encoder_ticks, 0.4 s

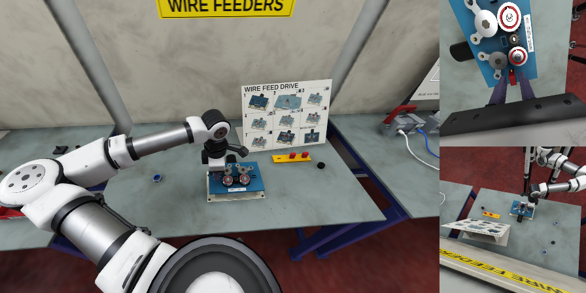R joints -64 95 86 133 84 90 21, 587 -16 99, 0 0 -100, -100 0 0, 26. Torso joints 607. Base. Head -4 47. Camera 250 -5 598, 68 -5 -73, -7 -100 0
1316,3125,3022,3566,3000,3072,2282,26,607,0,0,2048,2004,2579

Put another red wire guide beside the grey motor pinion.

1316,3130,3011,3565,2989,3077,2283,32,607,0,0,2048,2004,2579
